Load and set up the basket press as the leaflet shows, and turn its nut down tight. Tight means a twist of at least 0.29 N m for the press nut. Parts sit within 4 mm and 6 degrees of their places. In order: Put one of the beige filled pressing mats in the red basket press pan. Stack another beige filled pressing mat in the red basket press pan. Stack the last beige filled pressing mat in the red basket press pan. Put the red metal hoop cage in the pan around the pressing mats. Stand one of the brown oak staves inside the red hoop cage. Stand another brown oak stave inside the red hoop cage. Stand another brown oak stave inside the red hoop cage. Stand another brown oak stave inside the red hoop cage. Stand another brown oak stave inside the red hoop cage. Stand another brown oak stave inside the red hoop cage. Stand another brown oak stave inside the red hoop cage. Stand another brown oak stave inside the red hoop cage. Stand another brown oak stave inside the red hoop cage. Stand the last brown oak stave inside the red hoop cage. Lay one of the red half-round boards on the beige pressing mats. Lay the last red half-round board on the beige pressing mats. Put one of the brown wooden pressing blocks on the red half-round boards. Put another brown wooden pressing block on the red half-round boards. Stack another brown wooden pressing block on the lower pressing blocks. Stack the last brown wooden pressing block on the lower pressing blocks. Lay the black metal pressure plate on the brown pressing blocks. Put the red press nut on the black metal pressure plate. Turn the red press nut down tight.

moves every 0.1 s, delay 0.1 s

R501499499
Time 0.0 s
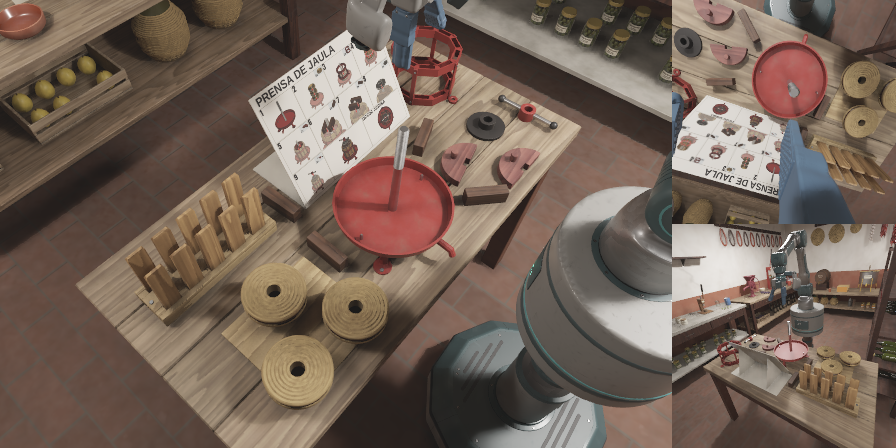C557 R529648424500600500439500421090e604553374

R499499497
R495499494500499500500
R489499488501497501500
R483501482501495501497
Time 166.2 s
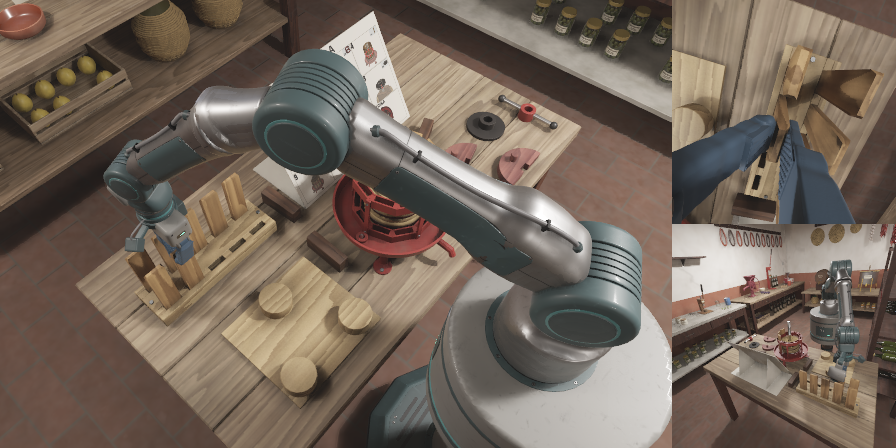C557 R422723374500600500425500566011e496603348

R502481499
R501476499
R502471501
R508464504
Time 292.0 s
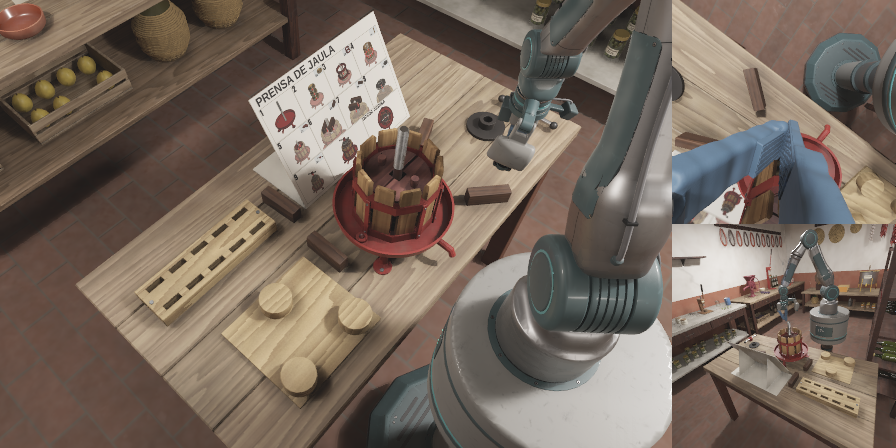C557 R585699414501600501460501408000e583556360

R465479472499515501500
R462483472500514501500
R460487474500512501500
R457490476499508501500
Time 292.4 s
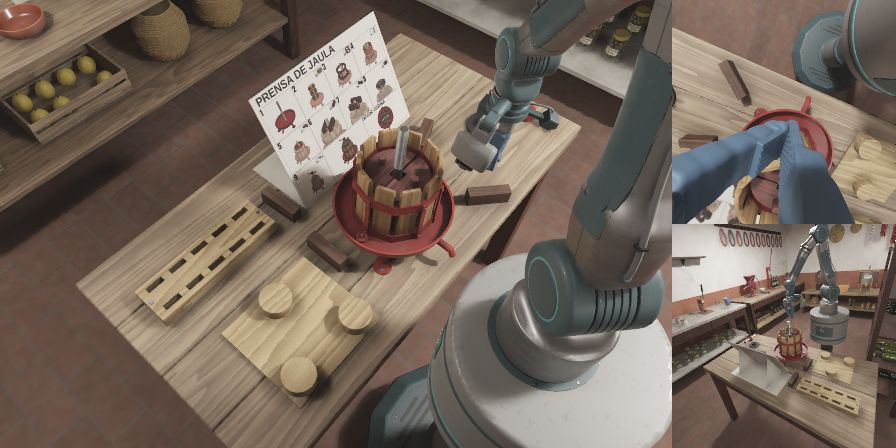C557 R570690403501600501441501420000e578551345

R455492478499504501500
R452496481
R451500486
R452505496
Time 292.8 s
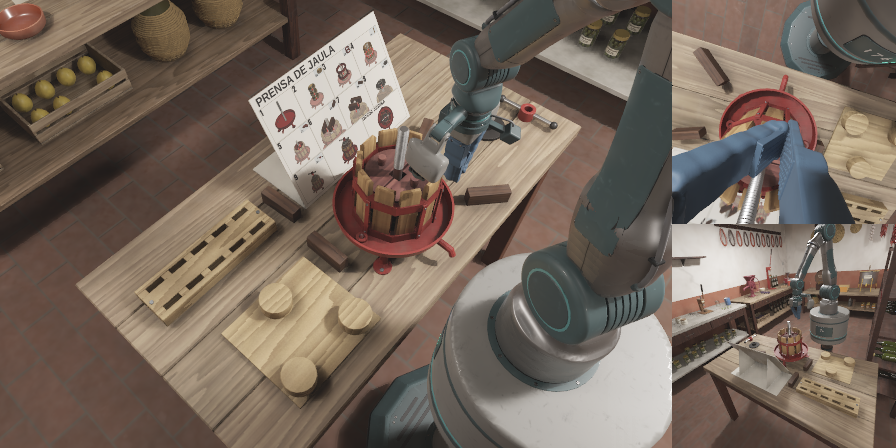C557 R551687394501600501434501425000e574549337

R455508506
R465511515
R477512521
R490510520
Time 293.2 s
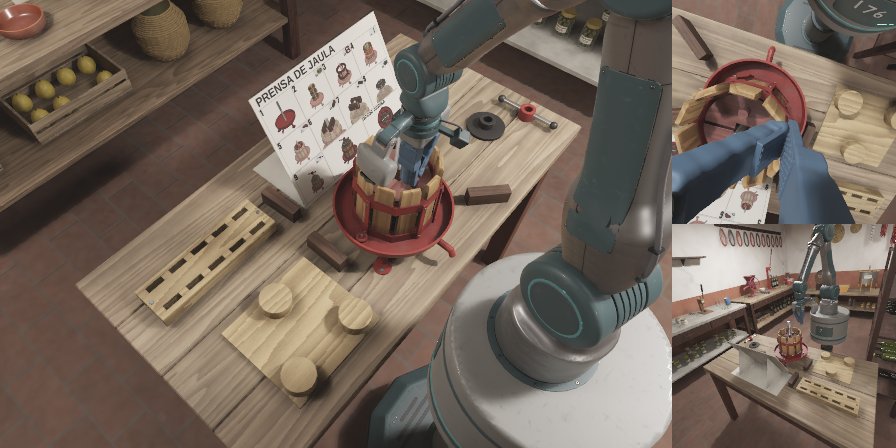C557 R533690395501600500434501425000e565552345

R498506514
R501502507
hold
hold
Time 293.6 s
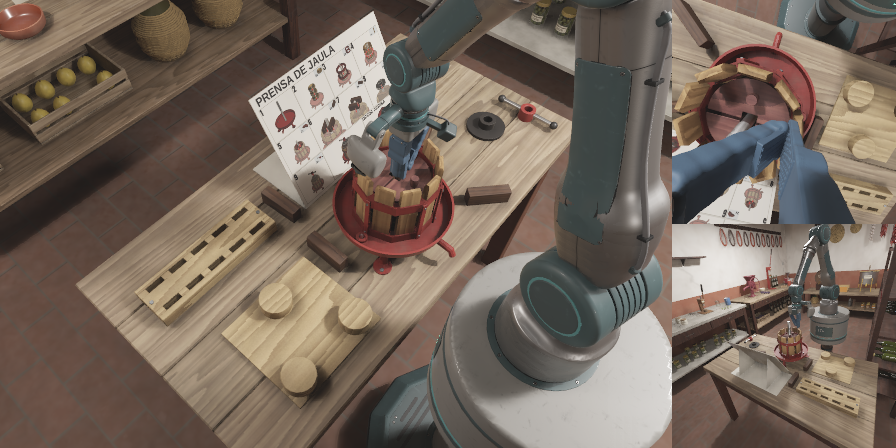C557 R531694402500600500434500425000e562555351

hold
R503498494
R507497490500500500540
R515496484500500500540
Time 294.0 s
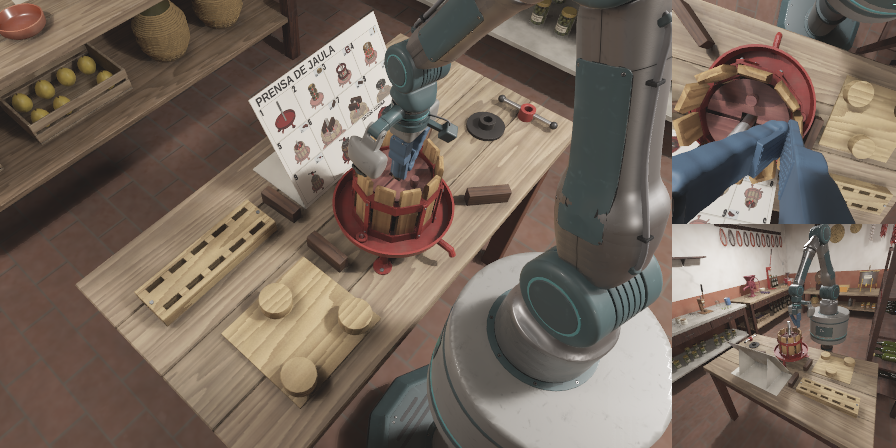C557 R531693401500600500434500424000e562554351

R524497483500500500540
R537498487500497500538
R546501494500494500500
R550505501500491500500
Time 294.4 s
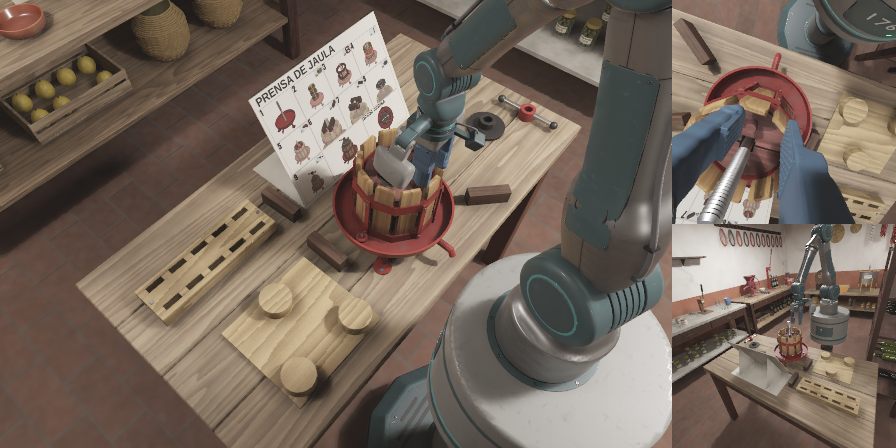C557 R543693395499600500437500423041e568552345

R550508509500489499500
R548512515500487499500
R546515520500485499500
R543517524501484498500
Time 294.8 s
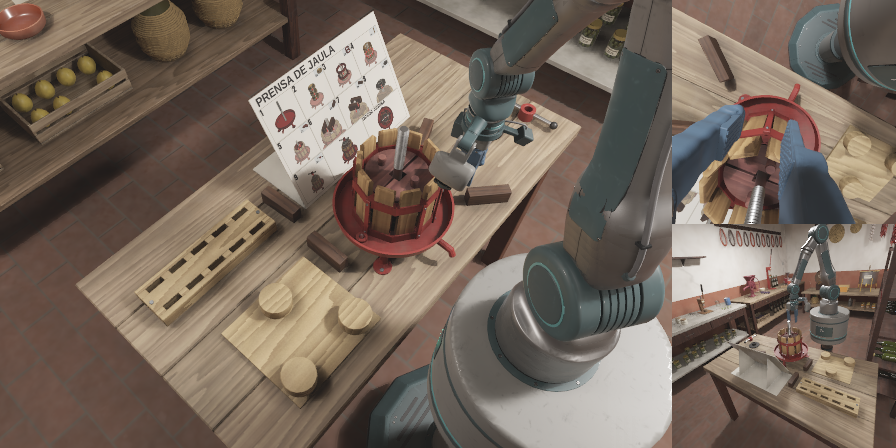C557 R564697400498600500451499413041e575552349

R541518526501483498500
R539520527501483499500
R537523527500483499500
R534527528501483499500
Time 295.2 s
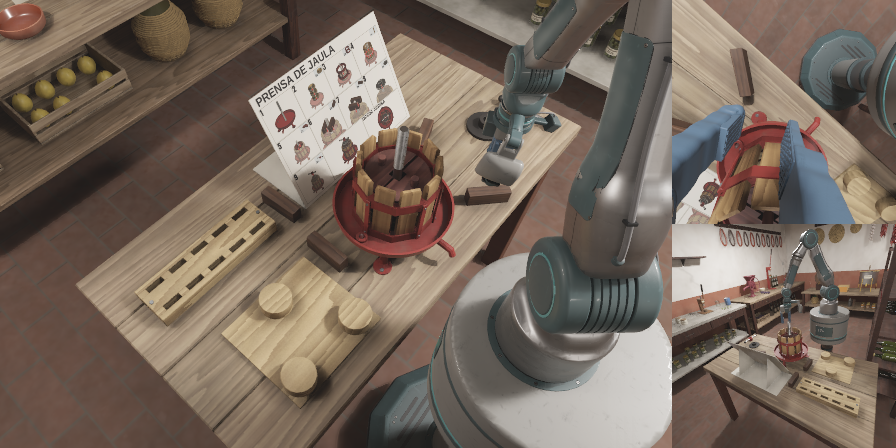C557 R581706412499600500474499404041e581557363

R530531528501483499500
R528534526501484499500
R526537524501486499500
R523540520501488499500
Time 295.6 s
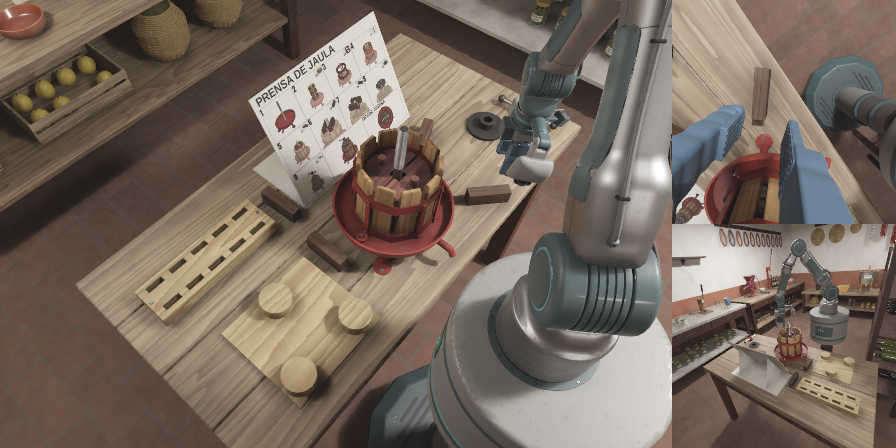C557 R593719423499600499497499400041e588568380

R518543517501489499500
R513546513501492499500
R509547510501496499500
R504543506
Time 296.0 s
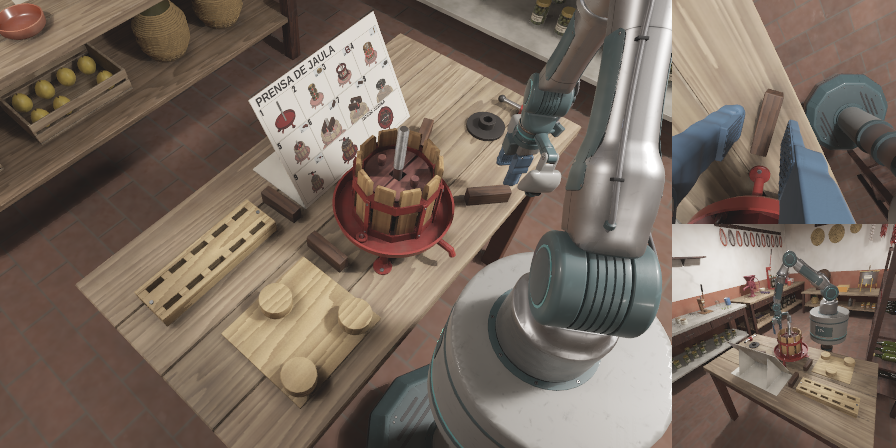C557 R600738430499600499511499401041e594583395

R501536503
R499526501
R499518499
R499519500
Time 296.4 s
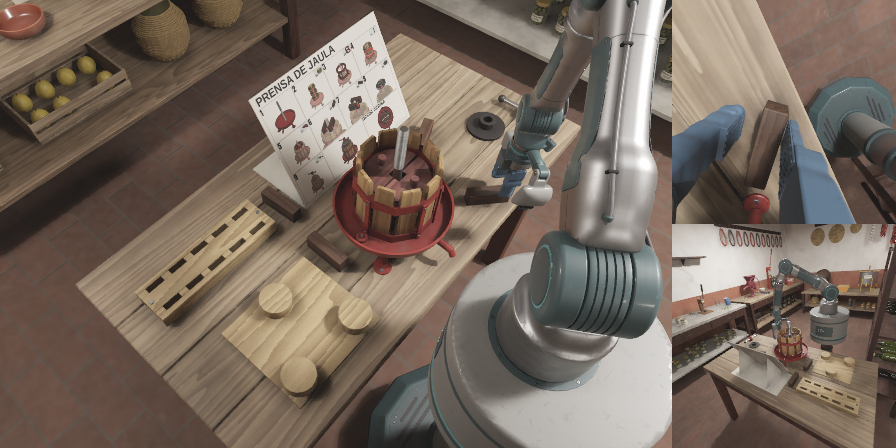C557 R601750432500600500511500401041e596594404

R499513501
R500502500
R500499497
hold
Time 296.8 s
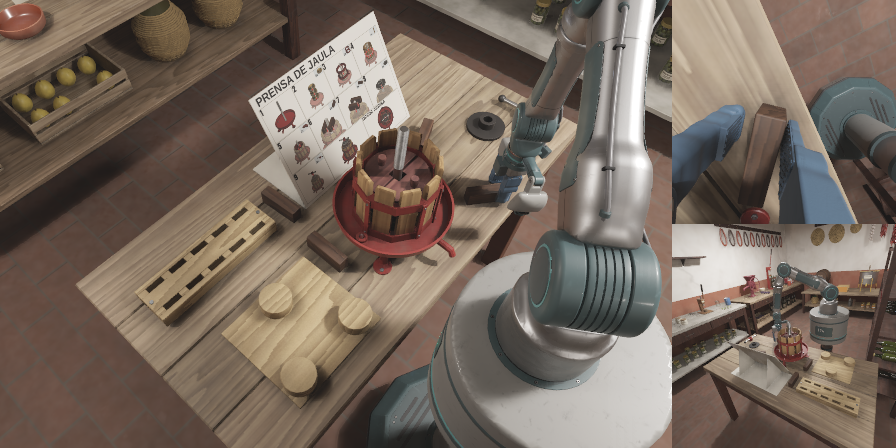C557 R601756432500600500511500401041e596599407

R500499499500500500460
R500498499500500500460
R500498499500500500460
R500498499500500500463
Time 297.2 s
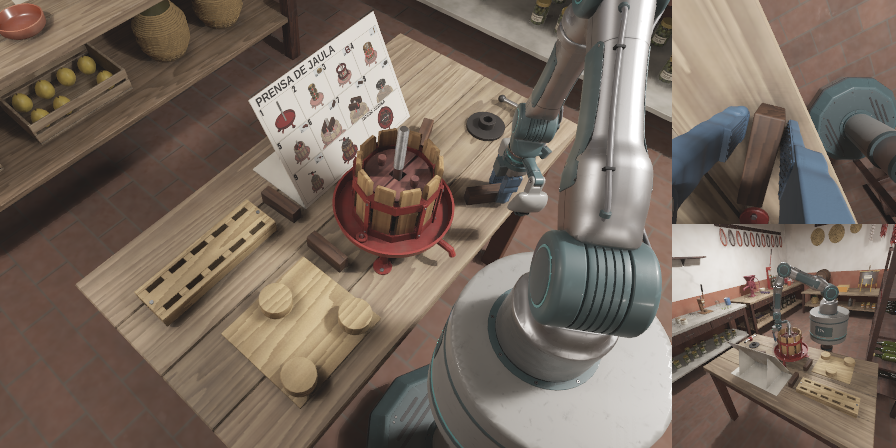C557 R600756432500600500511500401028e596599407

R500499499
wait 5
R500497499
R500495499
R500492499
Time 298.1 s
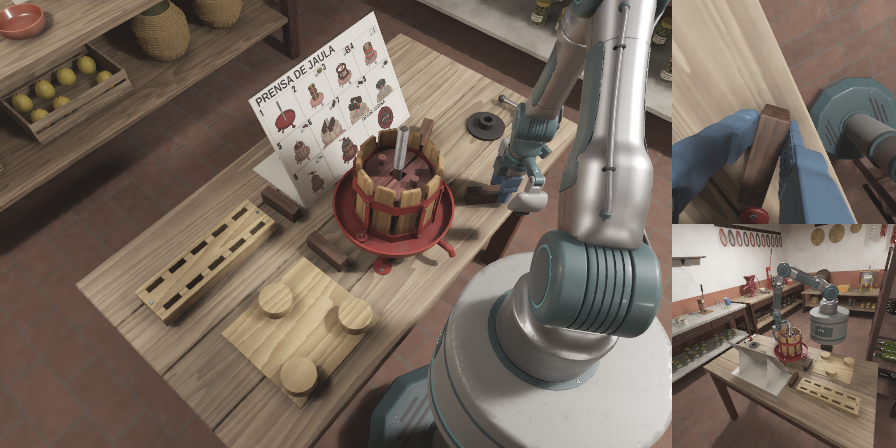C557 R600756432500600500511500401027e596599407

R500490499
R501489499
R501488498
R500492498
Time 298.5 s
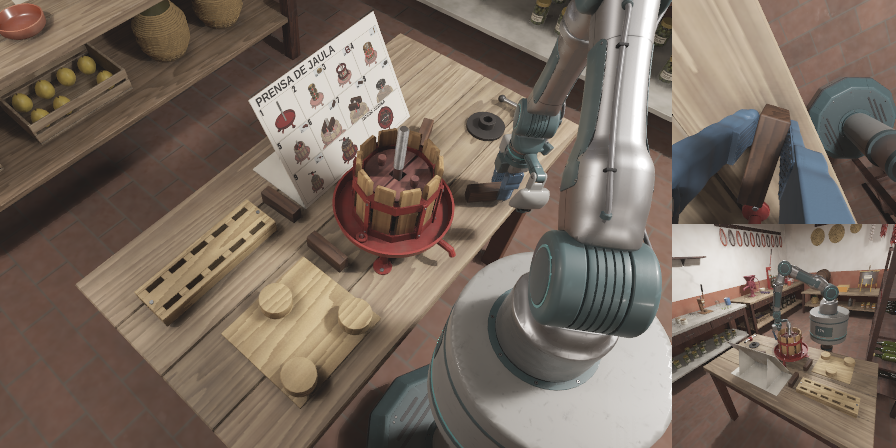C557 R601752432500600500511500401027e596596405

hold
hold
R500498499
R500497499
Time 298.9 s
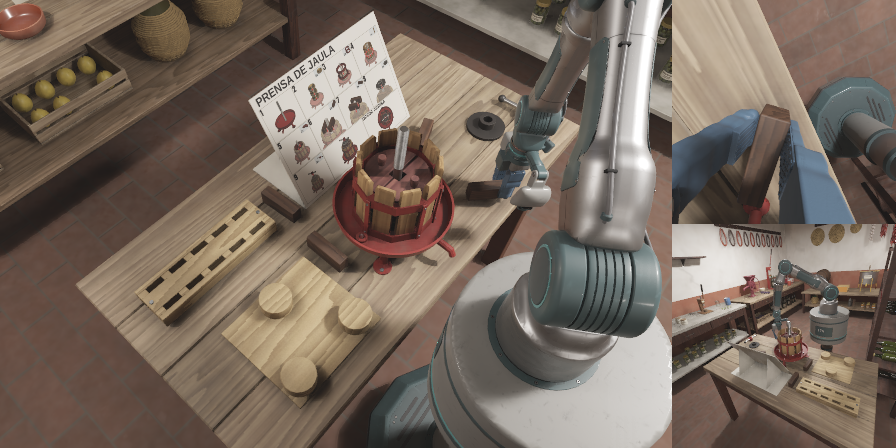C557 R601751432500600500511500401027e596595404

R500494499
R500490499
R500484498
R500478497
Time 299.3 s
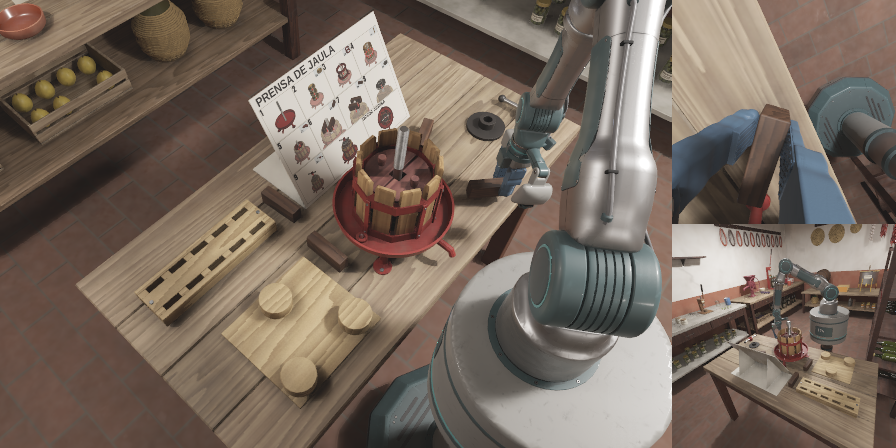C557 R600748432500600500511500401027e596593403

R500470496500502500500
R500463495500505500500
R497457492500509500500
R494453489500512500500
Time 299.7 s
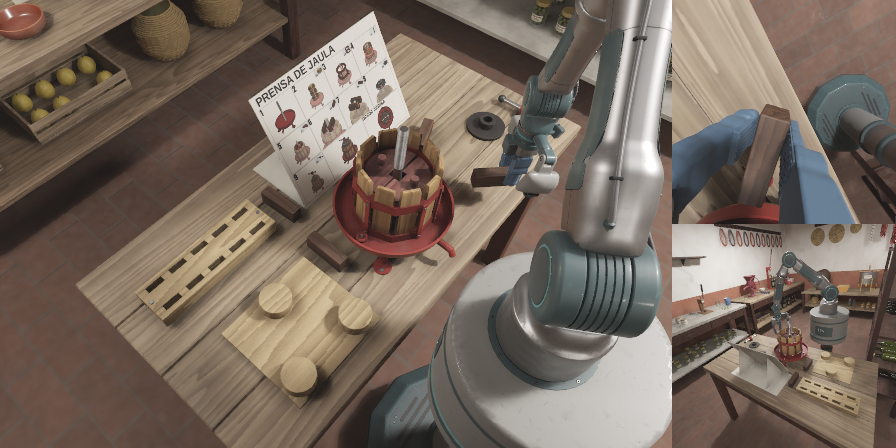C557 R600735430500600500506500400027e595584396

R490452485500514501500
R487453482499515501500
R484456479499516500500
R480461477499517500500
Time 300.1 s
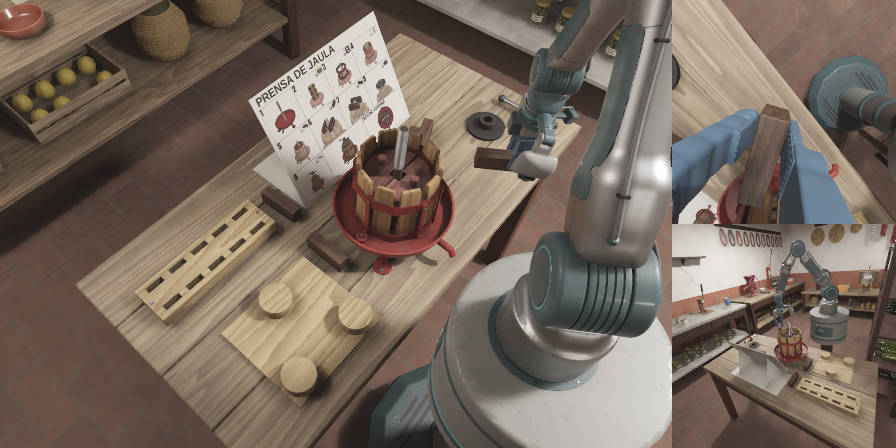C557 R596715424500600500485500401027e590569381

R477466476500517501500
R474469475500517501500
R471471473500517501500
R468473472500517500500
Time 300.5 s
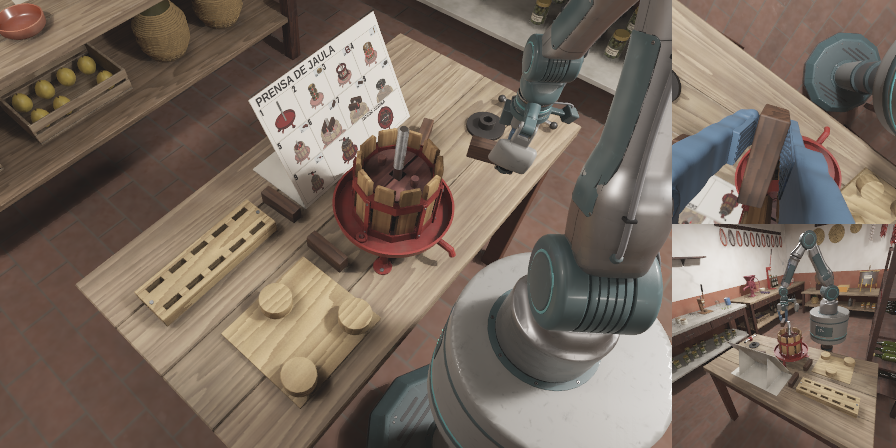C557 R586701414500600501460501408027e584558364

R465476472499516501500
R463479473499515501500
R460483474499513501500
R456487474500510501500
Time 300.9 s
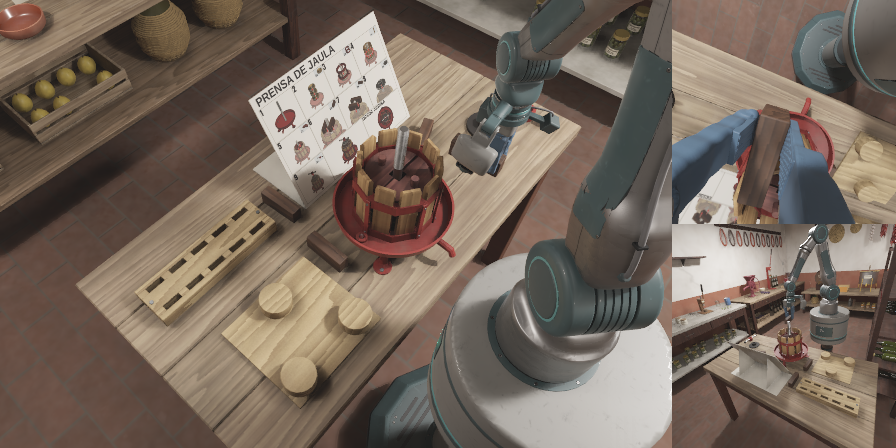C557 R571692402501600500440501420027e579551347

R454491478500506501500
R453495481
R452498487
R451502492
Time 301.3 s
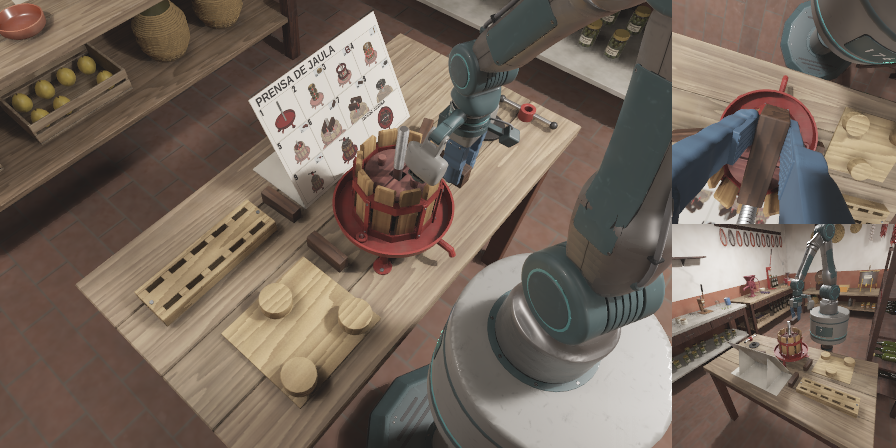C557 R551689394502600501434501425027e574550339

R455507500
R461510508
R473511515
R484510519
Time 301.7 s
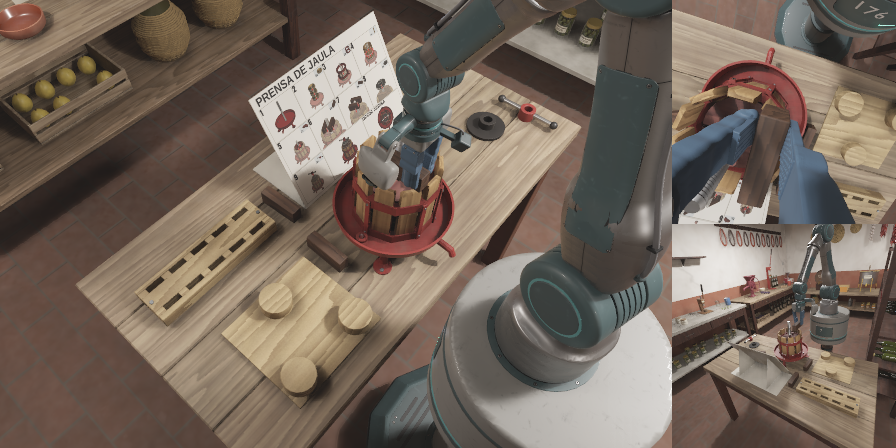C557 R534692395501600500434501425027e566552344

R494508517
R499504512
R501501506
hold
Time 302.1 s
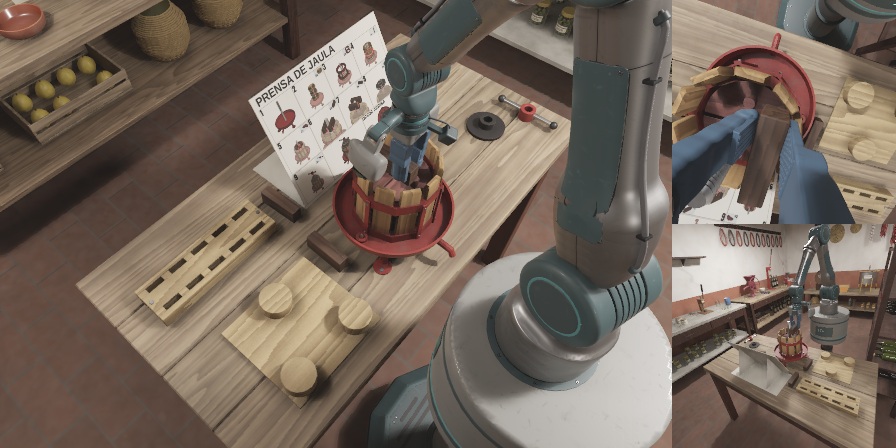C557 R531695401500600500434500425027e562555352

hold
hold
R499501500
R499504502
R500507502
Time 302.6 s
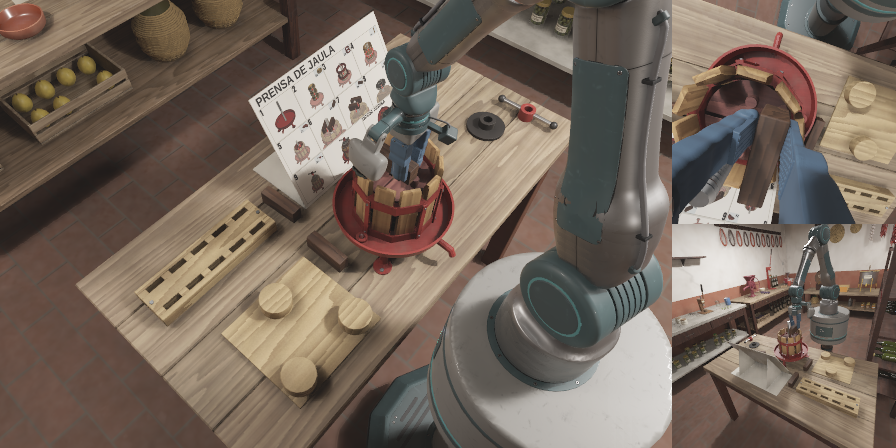C557 R531695402500600500434500425027e561555352

R500510502
R500511501
R500511500
R500510499
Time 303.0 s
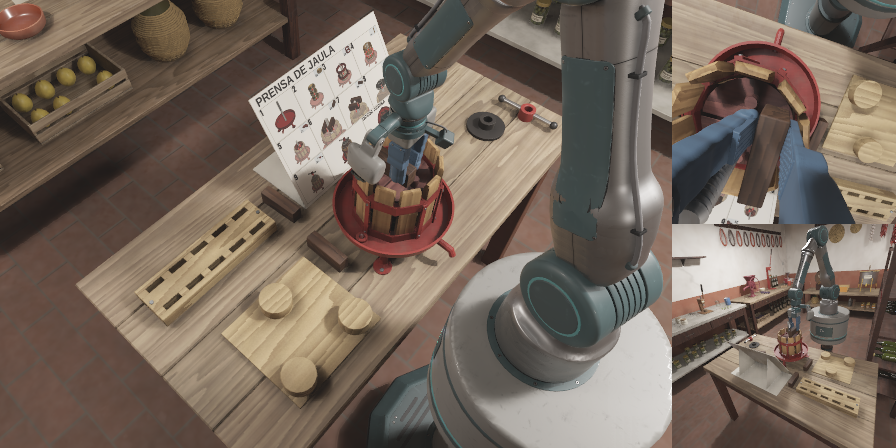C557 R531700403500600500434500425027e559557356

R500508499
R500504499
hold
hold
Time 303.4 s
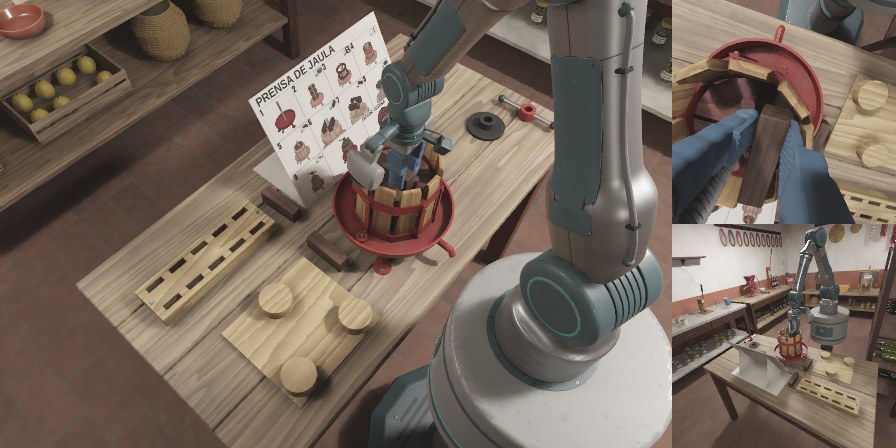C557 R530704403500600500434500425027e557559359

hold
R501502499
R501505499
R502507499
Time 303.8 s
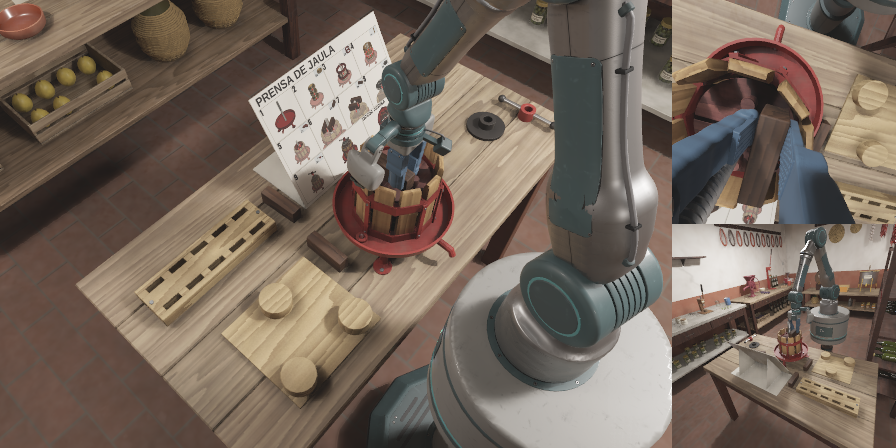C557 R531704403500600500434500425027e557559360

R501507499
R501507499
R501506499
R501504499
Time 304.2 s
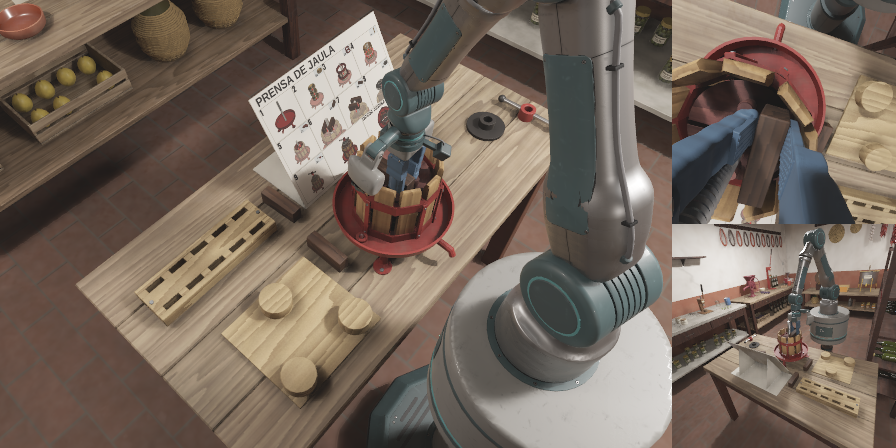C557 R531708403500600500434500425027e556561362

R500502499
hold
hold
R500499499
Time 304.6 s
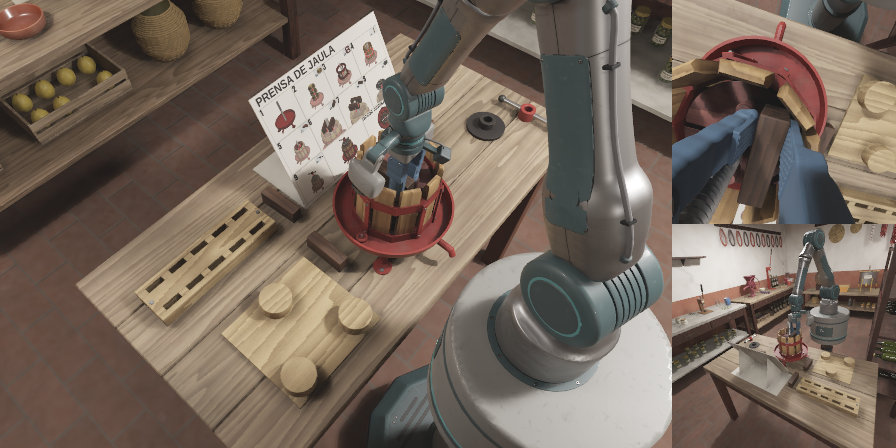C557 R531709403500600501434501425027e555561363

R500498499499500500514
R500498500499500500504
hold
R500499499
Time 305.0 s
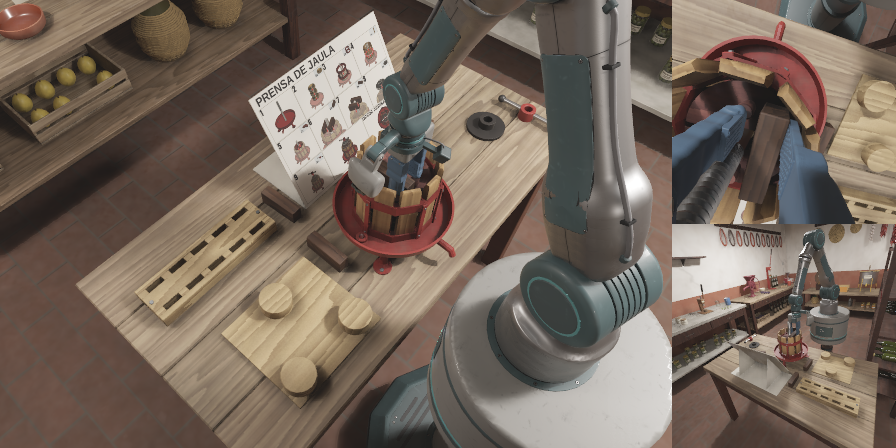C557 R531709403500600500434500425041e555561363

hold
hold
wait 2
R500496498
R500492498
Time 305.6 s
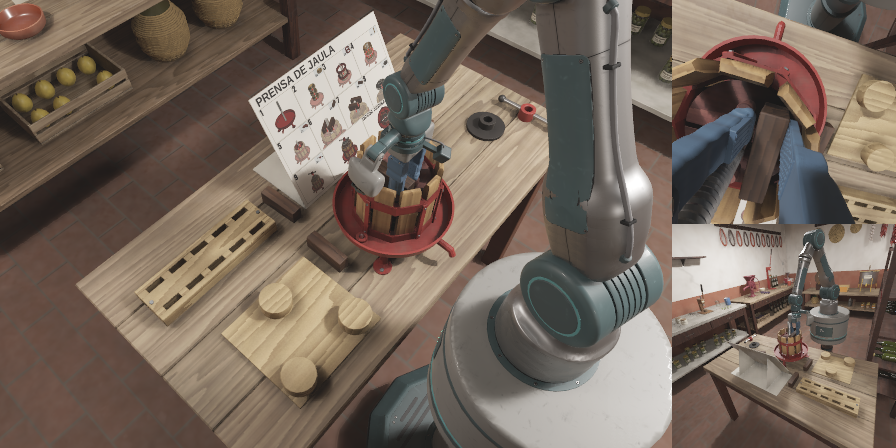C557 R531709403500600500434500425031e555561363

R501489498
R501487498
R500486498
R500484498
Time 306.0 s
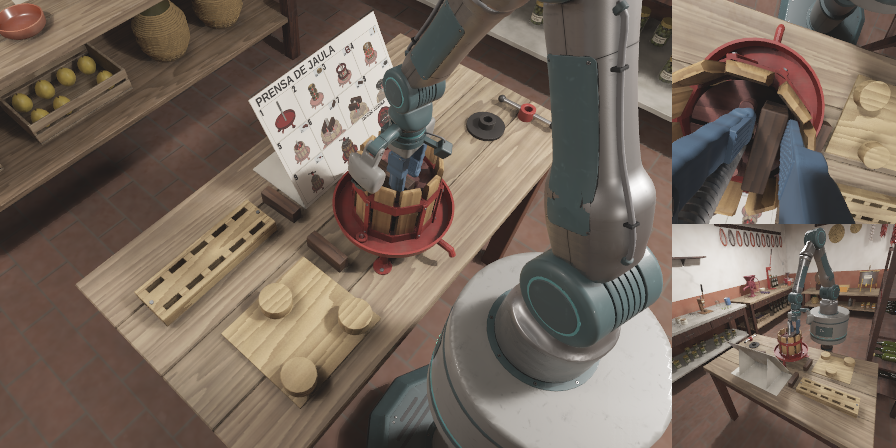C557 R531705403500600500434500425031e557559360

R504480494
R510477489
R523477491
R535480499500500500511
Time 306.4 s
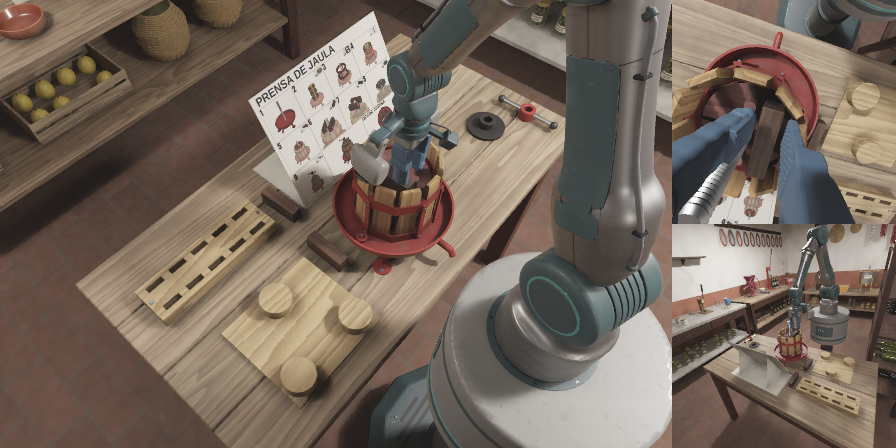C557 R533697401500600500434500425031e562555353

R540485514500502500500
R538490528500505499500
R532497538500509499500
R525502543500513499500
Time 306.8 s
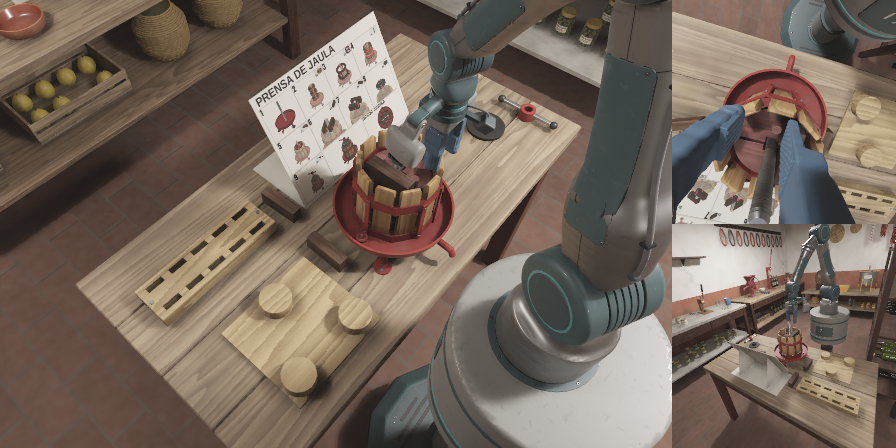C557 R548691406499600500432499427042e570553350

R518507544500516499500
R513509543501518499500
R509511541501518499500
R506512540501518499500
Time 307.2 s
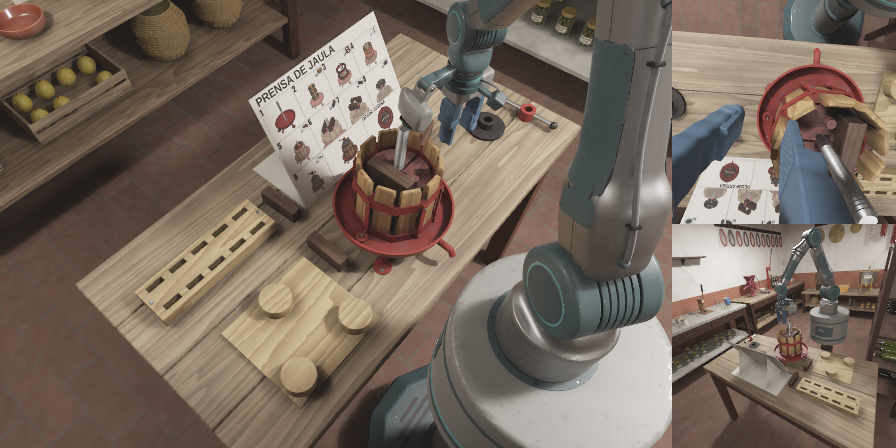C557 R556693425499600499417499444042e571558363

R503514538501518500500
R501515536501518500500
R500517534501518500500
R498519533501518500500
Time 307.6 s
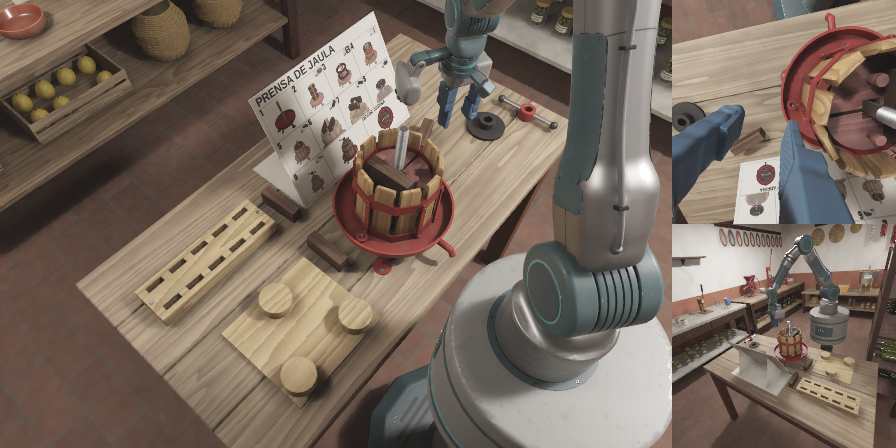C557 R557699441500600499405499468042e570566377

R497520531501518500500
R496521530501518500500
R494524530501518500500
R493527529501518500500
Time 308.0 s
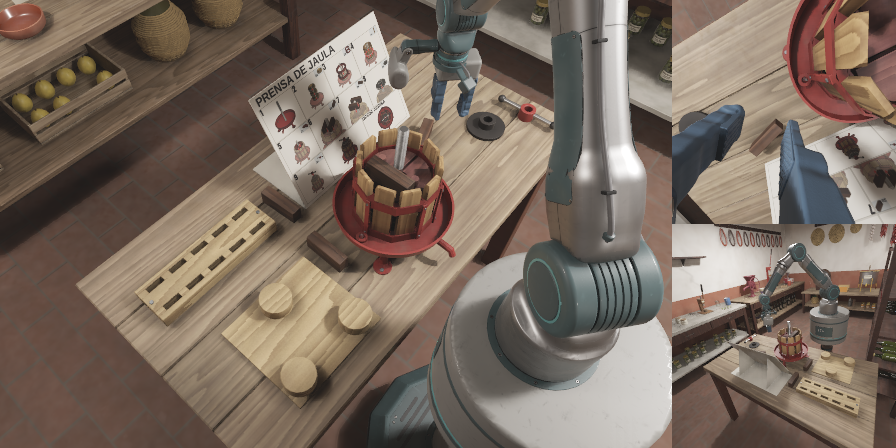C557 R556708455500600499400500494042e569576389

R493531528501518500500
R493535527501517500500
R494539524501516500500
R495543520502514500500
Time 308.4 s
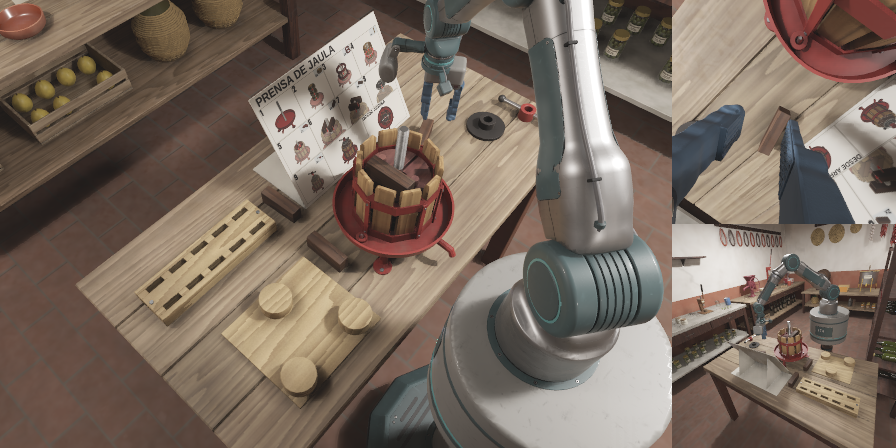C557 R553721468500600499402500520042e566590401

R496544516502509500500
R496544512501504500500
R497540507
R498535503
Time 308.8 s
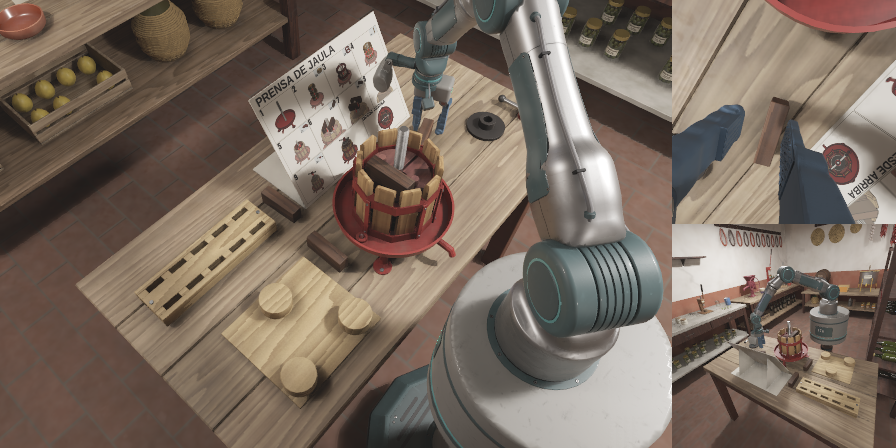C557 R552740476500600499406500534042e564607410

R499526501
R500518498
R501512498
R501509498
